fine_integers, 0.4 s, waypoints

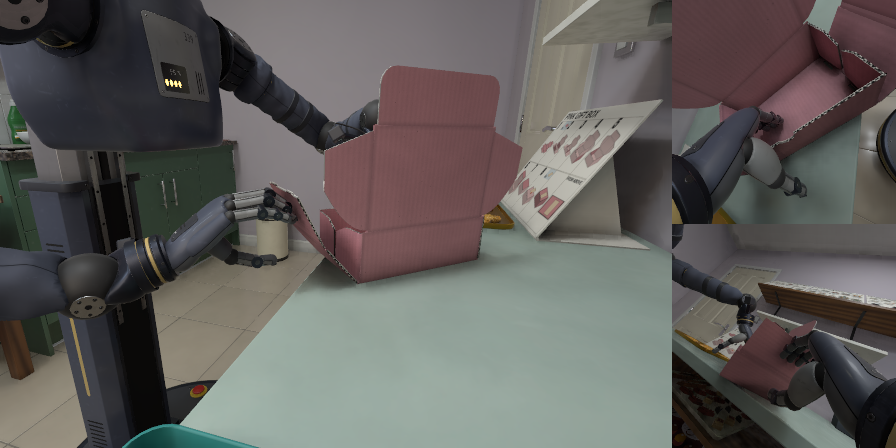R 309 -88 864, 72 59 -37, 29 23 93, 53, tips 15 13 124, 21 80 126, 4 81 125, -13 81 122, -27 83 109. L 455 121 825, -7 11 -99, -64 76 13, 96, tips 15 12 123, 21 -106 124, 4 -107 125, -12 -107 121, -28 -105 102. Base. Camera 496 -507 1011, -22 94 -27, 97 24 1
30923,-8798,86364,9758,20409,13878,5257,1528,1312,12419,2119,8001,12551,448,8137,12535,-1260,8099,12170,-2726,8288,10899,45482,12055,82465,10557,-29175,-1983,9600,1500,1187,12271,2107,-10568,12423,381,-10653,12504,-1216,-10672,12116,-2796,-10459,10203,0,0,0

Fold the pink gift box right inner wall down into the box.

33535,-6934,88278,9653,20115,14182,5168,1544,1295,12386,2115,8045,12551,440,8202,12549,-1257,8117,12172,-2725,8305,10896,45423,12152,81592,10418,-28942,-2479,9600,1505,1197,12268,2104,-10590,12400,506,-11388,12525,-1212,-10691,12111,-2769,-10423,10282,22,-1,-2
